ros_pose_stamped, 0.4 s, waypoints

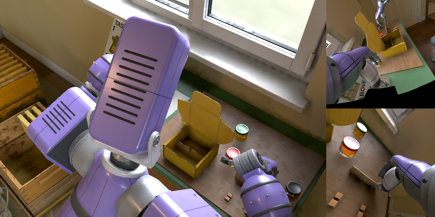R 510 -150 84, 2 -21 -98, 99 12 0, 23, tips 15 28 124, 21 66 125, 4 66 126, -13 66 121. L 458 341 143, 0 0 -100, -41 91 0, 73, tips 15 -3 124, 21 -90 125, 4 -91 125, -12 -91 122. Base. Camera -141 -379 1071, 47 51 -72, 74 -67 0
right_pose: {position: {x: 0.5102, y: -0.1499, z: 0.0836}, orientation: {x: 0.661, y: 0.743, z: -0.072, w: 0.078}}
right_gripper: {position: 0.0225}
right_thumb: {thumb_x: 0.0151, thumb_y: 0.0283, thumb_z: 0.1244}
right_index: {index_x: 0.0206, index_y: 0.0655, index_z: 0.1251}
right_middle: {middle_x: 0.0045, middle_y: 0.0661, middle_z: 0.1256}
right_ring: {ring_x: -0.0129, ring_y: 0.0664, ring_z: 0.1214}
left_pose: {position: {x: 0.4581, y: 0.3412, z: 0.1429}, orientation: {x: 0.211, y: -0.977, z: 0.001, w: 0.000}}
left_gripper: {position: 0.0726}
left_thumb: {thumb_x: 0.0151, thumb_y: -0.0029, thumb_z: 0.1241}
left_index: {index_x: 0.0210, index_y: -0.0902, index_z: 0.1252}
left_middle: {middle_x: 0.0040, middle_y: -0.0907, middle_z: 0.1254}
left_ring: {ring_x: -0.0124, ring_y: -0.0914, ring_z: 0.1216}
base: {forward: 0.0000, left: 0.0000, turn_left: 0.000}

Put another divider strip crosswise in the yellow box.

right_pose: {position: {x: 0.5092, y: -0.1504, z: 0.0467}, orientation: {x: 0.661, y: 0.743, z: -0.071, w: 0.079}}
right_gripper: {position: 0.0223}
right_thumb: {thumb_x: 0.0152, thumb_y: 0.0281, thumb_z: 0.1245}
right_index: {index_x: 0.0206, index_y: 0.0656, index_z: 0.1251}
right_middle: {middle_x: 0.0045, middle_y: 0.0662, middle_z: 0.1256}
right_ring: {ring_x: -0.0129, ring_y: 0.0665, ring_z: 0.1214}
left_pose: {position: {x: 0.4581, y: 0.3413, z: 0.1430}, orientation: {x: 0.211, y: -0.977, z: 0.001, w: 0.000}}
left_thumb: {thumb_x: 0.0151, thumb_y: -0.0024, thumb_z: 0.1246}
left_index: {index_x: 0.0210, index_y: -0.0904, index_z: 0.1252}
left_middle: {middle_x: 0.0040, middle_y: -0.0901, middle_z: 0.1253}
left_ring: {ring_x: -0.0125, ring_y: -0.0918, ring_z: 0.1216}
